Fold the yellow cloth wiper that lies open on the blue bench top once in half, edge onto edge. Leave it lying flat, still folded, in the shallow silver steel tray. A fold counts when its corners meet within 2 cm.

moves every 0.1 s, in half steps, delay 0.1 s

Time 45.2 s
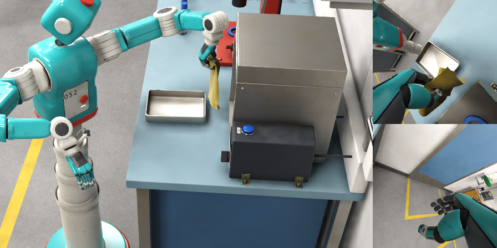C542 R441809531500600500566500425033t510509582i514552583m503553583r492553580l482555572e375766540 L531789641550587499587450499000t510469580i515462583m503463582r492468581l482467572e493767669

hold
hold
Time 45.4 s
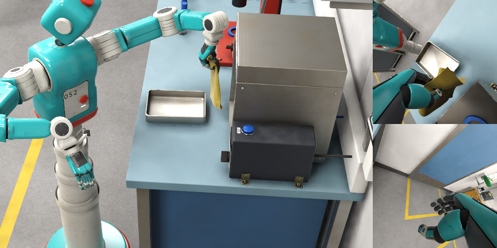C542 R441809531500600500566500425033t510509582i514552583m503553583r492553580l482555572e375766540 L531789641550587499587450499000t510469580i515462583m503463582r492468581l482467572e493767669

hold
hold
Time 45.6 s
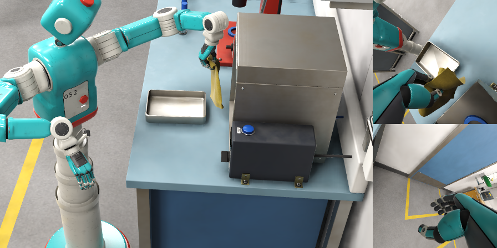C542 R441809531500600500566500425033t510509582i514552583m503553583r492553580l482555572e375766540 L531789641550587499587450499000t510469580i515462583m503463582r492468581l482467572e493767669

hold
hold
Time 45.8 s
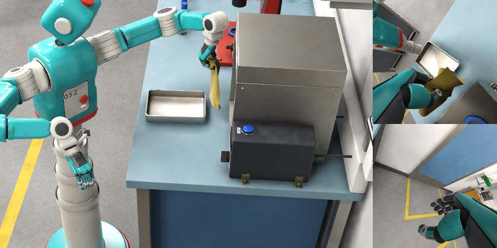C542 R441809531500600500566500425033t510509582i514552583m503553583r492553580l482555572e375766540 L531789641550587499587450499000t510469580i515462583m503463582r492468581l482467572e493767669

hold
hold
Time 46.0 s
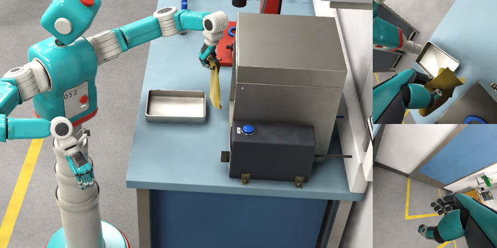C542 R441809531500600500566500425033t510509582i514552583m503553583r492553580l482555572e375766540 L531789641550587499587450499000t510469580i515462583m503463582r492468581l482467572e493767669

hold
hold
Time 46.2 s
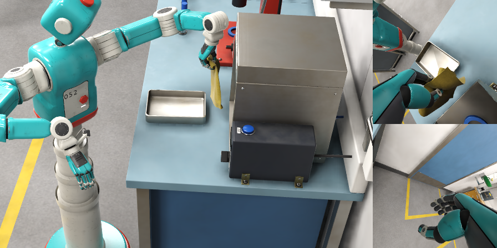C542 R441809531500600500566500425033t510509582i514552583m503553583r492553580l482555572e375766540 L531789641550587499587450499000t510469580i515462583m503463582r492468581l482467572e493767669

hold
hold
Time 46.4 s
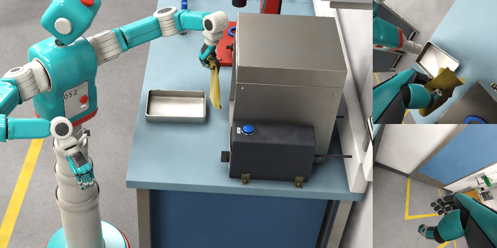C542 R441809531500600500566500425033t510509582i514552583m503553583r492553580l482555572e375766540 L531789641550587499587450499000t510469580i515462583m503463582r492468581l482467572e493767669

L494508497
L489522492
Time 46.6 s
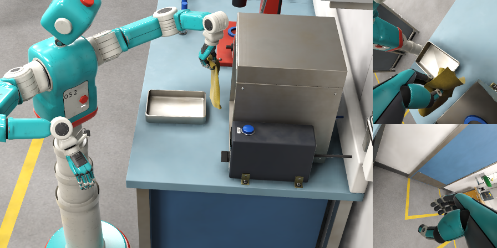C542 R441809531500600500566500425033t510509582i514552583m503553583r492553580l482555572e375766540 L531790641550587499587450499000t510469580i515462583m503463582r492468581l482467572e493768669

L479536491
L466542491500502500500
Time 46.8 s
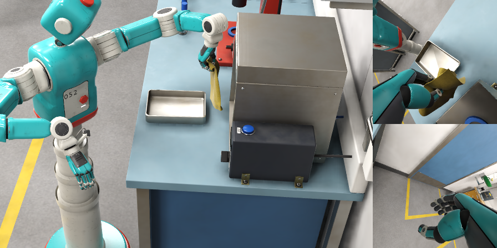C542 R441809531500600500566500425033t510509582i514552583m503553583r492553580l482555572e375766540 L530793640550587499587450499000t510469580i515462583m503463582r492468581l482467572e492769670

L448544496
L436542500
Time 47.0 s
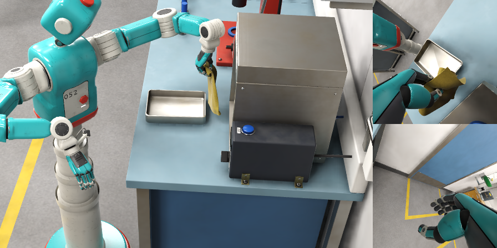C542 R441809531500600500566500425033t510509582i514552583m503553583r492553580l481555572e375766540 L528796639550587499587450498000t510469580i515462583m503463582r492468581l482467572e492770671

L430542501
L431544503499500503500
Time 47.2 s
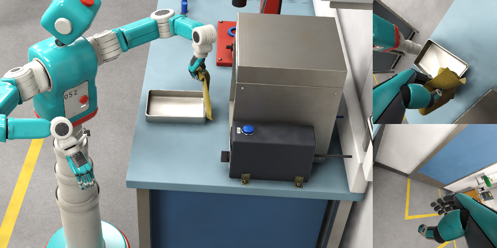C542 R441809531500600500566500425033t510509582i514552583m503553583r492553580l482555572e375766540 L520802639550586499586450498000t510469580i515462583m503463582r492468581l482467572e488775677

L436546503501500506500e477528521
L439548501499500507500e482528517
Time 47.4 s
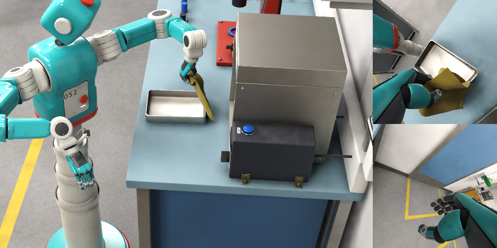C542 R441809531500600500566500425033t510509582i514552583m503553583r492553580l482555572e375766540 L513807639549587499587451498000t510469580i515462583m503463582r492468581l482467572e485778680

L442546502499500507500
L445544503500500509500
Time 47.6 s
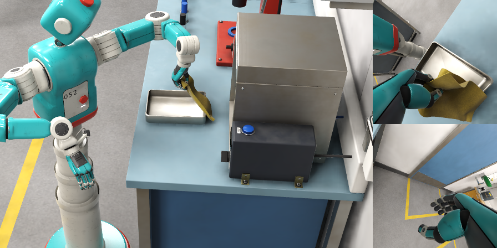C542 R441809531500600500566500425033t510509582i514552583m503553583r492553580l482555572e375766540 L508811639548588499588452498000t510469580i515462583m503463582r492468581l482467572e484780681

L449540502500500509500
L452538503500500509500
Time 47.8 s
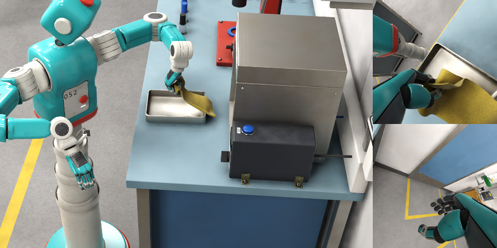C542 R441809531500600500566500425033t510509582i514552583m503553583r492553580l482555572e375766540 L503815639545589499589455498000t510469580i515462583m503463582r492468581l482467572e482782683

L454536502500500509500
L458534502500500509500
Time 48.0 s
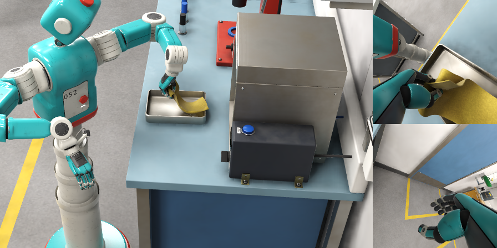C542 R441809531500600500566500425033t510509582i514552583m503553583r492553580l482555572e375766540 L498820639542591499591458498000t510469580i515462583m503463582r492468581l482467572e480783684

L462530502500500509500
L469528501500500513500e503490501
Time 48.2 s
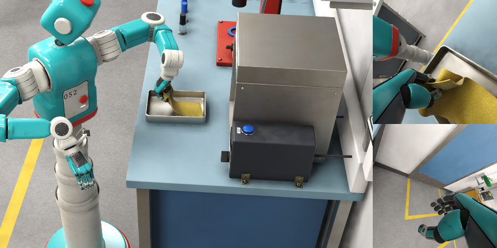C542 R441809531500600500566500425033t510509582i514552583m503553583r492553580l482555572e375766540 L493823639539592499592461498000t510469580i515462583m503463582r492468581l482467572e479783685

L473526501501500515500e508484498
L478522501501500515500e511486494
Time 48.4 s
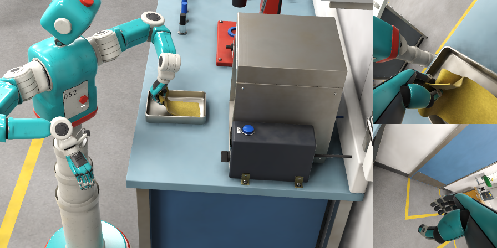C542 R441809531500600500566500425033t510509582i514552583m503553583r492553580l482555572e376765540 L489827639534594499594466498000t510469580i515462583m503463582r492468581l482467572e479782685

L481518503500500513500e507492496
L486512503498500510500e505492497
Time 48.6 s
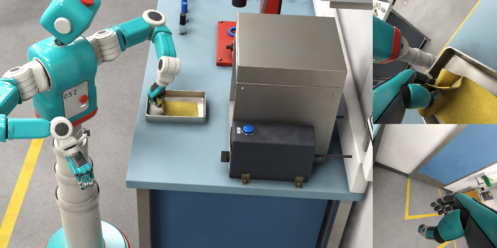C542 R441809531500600500566500425033t510509582i514552583m503553583r492553580l482555572e376765540 L487830639529596500596471498000t510469580i515462583m503463582r492468581l482467572e480781685

L491506500
hold
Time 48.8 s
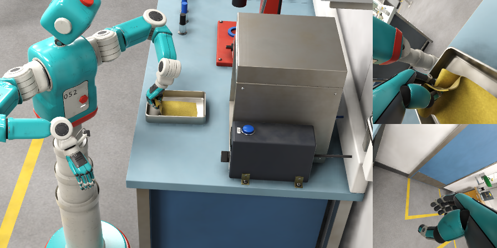C542 R441809531500600500566500425033t510509582i514552583m503553583r492553580l481555572e375765540 L486831639526597499597474498000t510469580i515462583m503463582r492468581l482467572e480780685

hold
hold
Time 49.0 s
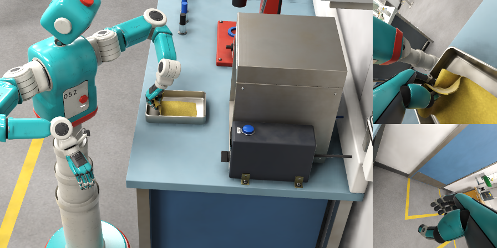C542 R441809531500600500566500425033t510509582i514552583m503553583r492553580l482555572e375765540 L486831639526597499597474498000t510469580i515462583m503463582r492468581l482467572e480780684

hold
hold
L499500503
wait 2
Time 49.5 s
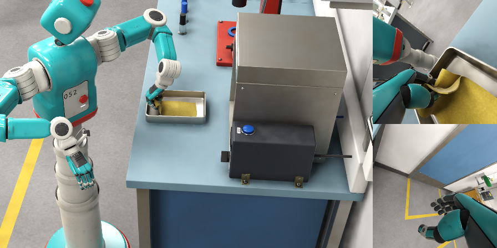C542 R441809531500600500566500425033t510509582i514552583m503553583r492553580l482555572e375765540 L486831639526597499597474498000t510469580i515462583m503463582r492468581l482467572e480780685

hold
L498498501
Lt501490495m500503499l500499500
L498498501501500502500t501496499i498507498m500502500r500498500l500497500
Lt500505501i499501499m500498500r500493500l500494500
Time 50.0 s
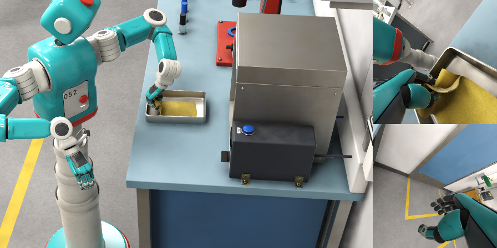C542 R441809531500600500566500425033t510509582i514552583m503553583r492553580l482555572e375765540 L486831639525597499597475498000t510469580i515462583m503463582r492468581l482466572e480780684

L501498502501500502500t500508502i499499499m500497500r500493499l500493500
L503498501499500503500t500512502i499496499m500494500r500492500l500493500
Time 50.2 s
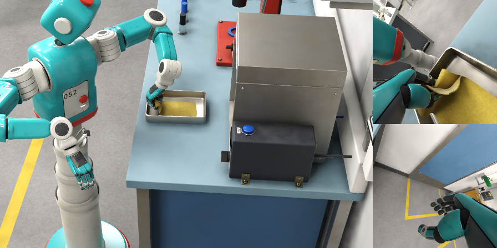C542 R441809531500600500566500425033t510509582i514552583m503553583r492553580l482555572e375765540 L486831639525597500597475498000t510471581i514462583m503463582r492465581l482463572e480780684

L503496501499500503500i500495500l500494500
L500494500t500507500i500494500m500495500r500494500l500494500
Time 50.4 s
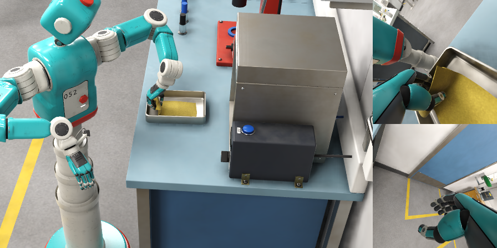C542 R441809531500600500566500425033t510509582i514552583m503553583r492553580l481555572e375765540 L487831639524597499597476498011t510480582i514459582m503458582r492459580l482458572e481780684

L498492501501500502500t500503500
L498484501t500503500i500496500m500497500r500495500l500496500
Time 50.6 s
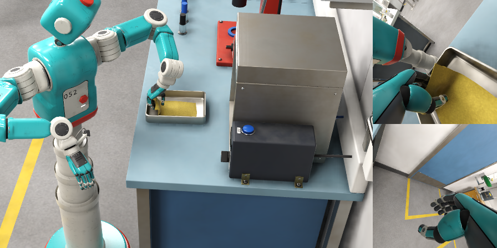C542 R441809531500600500566500425033t510509582i514552583m503553583r492553580l481555572e375765540 L487830639523597499597477498015t510482582i514457582m503457582r492457580l482456572e481780684

L496474502500500500500r500497500
L498460501498500496500t500504500i500496500m500496500r500496500l500496500
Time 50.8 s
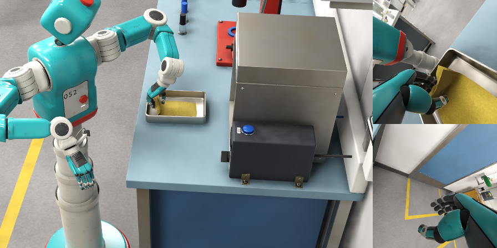C542 R441809531500600500566500425033t510509582i514552583m503553583r492553580l482555572e375765540 L487828639523597500597477498018t510483582i514455582m503455582r492455580l482454572e481780684

L505448502499500494500
L513434500501500493500t500505500i500495500m500494500r500495500l500494500
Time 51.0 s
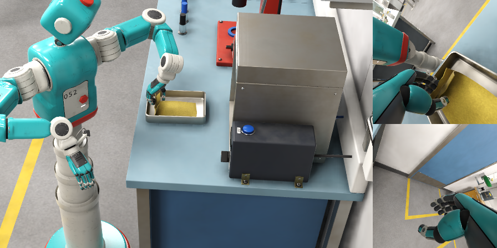C542 R441809531500600500566500425033t510509582i514552583m503553583r492553580l481555572e375765540 L488822639525597499597475498023t510485582i514452582m503453582r492452580l482451572e480780685

L521422500501500493500t500504500m500496500l500496500
L521422500500500491500t500505500i500496500m500496500r500496500l500496500
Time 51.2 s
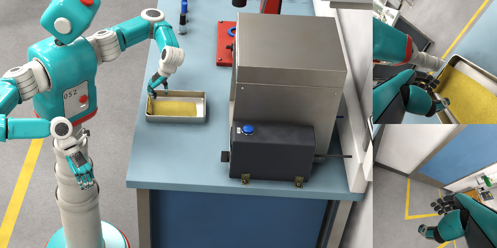C542 R441809531500600500566500425033t510509582i514552583m503553583r492553580l481555572e375765540 L489817639527596499596473498027t510487582i514450582m503450582r492450580l482449572e480780685

L516438500t500503500r500497500
L510460502500500496500
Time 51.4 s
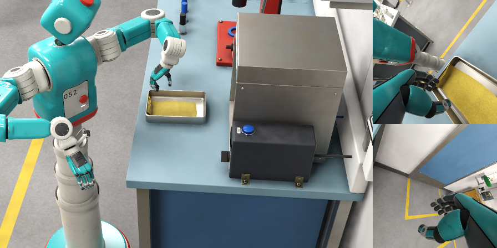C542 R441809531500600500566500425033t510509582i514552583m503553583r492553580l482555572e376765540 L492808639530595499595470498033t510490582i514448582m503448582r492448580l482446572e481779684

L504482500l500499500
hold
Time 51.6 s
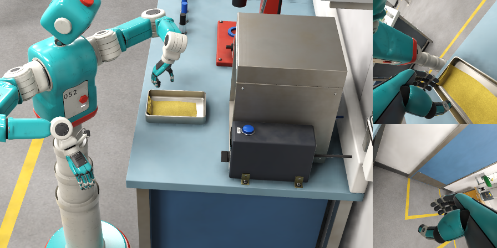C542 R441809531500600500566500425033t510509582i514552583m503553583r492553580l481555572e376765540 L493806639531595499595469498033t510491582i514447582m503447582r492447580l482446572e482778683

hold
hold
L501514502499500507500
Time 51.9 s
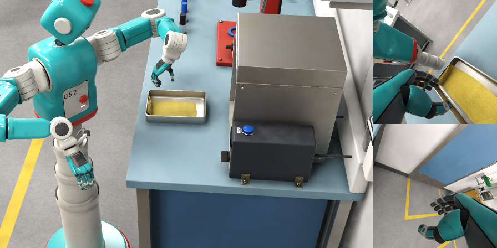C542 R441809531500600500566500425033t510509582i514552583m503553583r492553580l481555572e375765540 L493806639531595499595469498034t510491582i514447582m503447582r492447580l482445572e482778683

L503532501500500516500
L507554501501500527500
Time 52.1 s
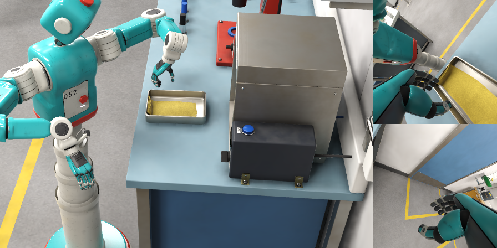C542 R441809531500600500566500425033t510509582i514552583m503553583r492553580l481555572e375765540 L493808639527596499596473498034t510491582i514447582m503447582r492447580l482445572e482778683

L509568500502500533500
L510574502501500536500
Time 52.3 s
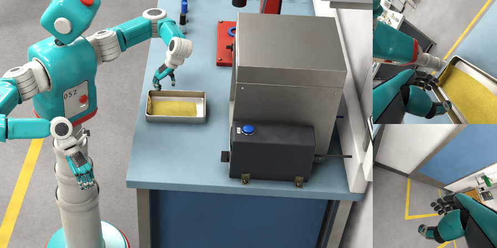C542 R441809531500600500566500425033t510509582i514552583m503553583r492553580l482555572e375765540 L494812639520598499598480498034t510491582i514447582m503447582r492447580l482445572e483778683

L510572502501500531500
L505564502500500521500
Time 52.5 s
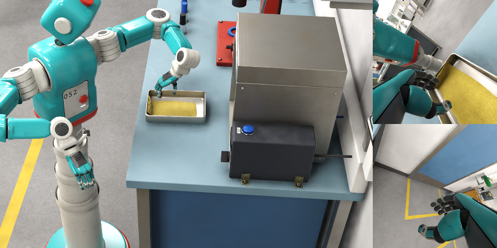C542 R441809531500600500566500425033t510509582i514552583m503553583r492553580l482555572e376765540 L495820639507600500600493498034t510491582i514447582m503447582r492447580l482445572e485777680

L501554502501500511500
L498540501
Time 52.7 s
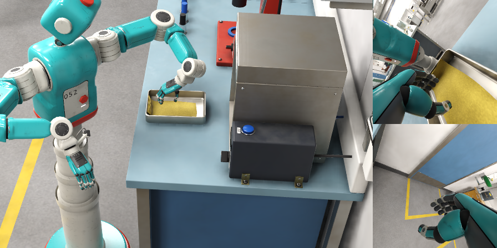C542 R441809531500600500566500425033t510509582i514552583m503553583r492553580l482555572e375765540 L495829639497600500600503498034t510491582i514447582m503447582r492447580l482445572e489777676

L498530501
L498520501
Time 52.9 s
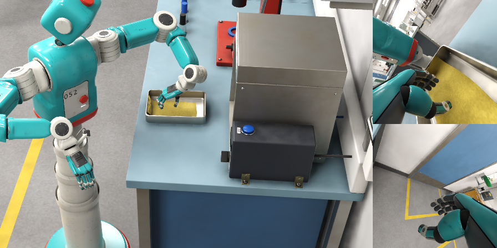C542 R441809531500600500566500425033t510509582i514552583m503553583r492553580l482555572e375765540 L495833639496600501600504498034t510491582i514447582m503447582r492447580l482445572e490777675

L498512501
L502504499
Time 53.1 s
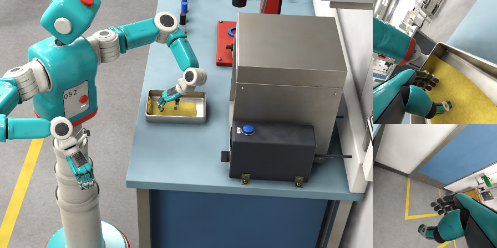C542 R441809531500600500566500425033t510509582i514552583m503553583r492553580l482555572e375765540 L496834639496600500600504498034t510491582i514447582m503447582r492447580l482445572e490777675

L504500500
L509500500
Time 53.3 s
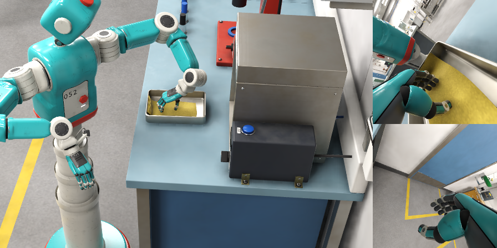C542 R441809531500600500566500425033t510509582i514552583m503553583r492553580l482555572e375765540 L496835639497600500600503498033t510490582i514447582m503447582r492447580l482445572e490777674

L512500501
L512500501t500502500
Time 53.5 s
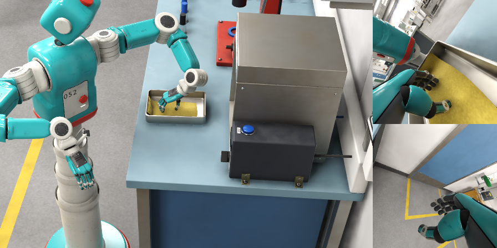C542 R441809531500600500566500425033t510509582i514552583m503553583r492553580l481555572e375765540 L497835639497600500600503498032t510490582i514447582m503447582r492447580l482445572e491777673

L512500501
L510500502498500501500t500503500
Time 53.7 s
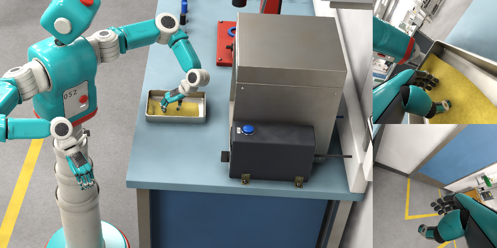C542 R441809531500600500566500425033t510509582i514552583m503553583r492553580l482555572e375765540 L499835639497600500600503498032t510490582i514447582m503447582r492447580l482445572e491777672

L507498501
L503490501
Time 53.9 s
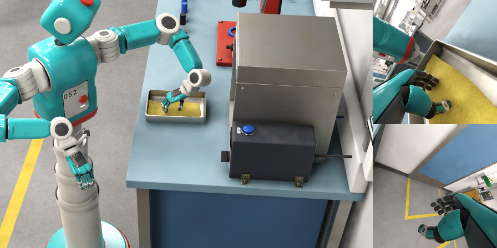C542 R441809531500600500566500425033t510509582i514552583m503553583r492553580l482555572e375765540 L500835639496600500600504498033t510490582i514447582m503447582r492447580l482445572e491777672

L499480503
L496468502501500497500
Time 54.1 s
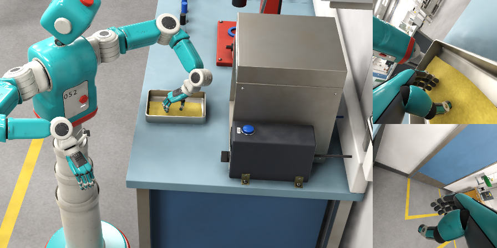C542 R441809531500600500566500425033t510509582i514552583m503553583r492553580l482555572e375765540 L500834639496600500600504498034t510492582i514447582m503447582r492447580l482445572e491777672

L494456501501500493500t500499500
L488438499499500482500
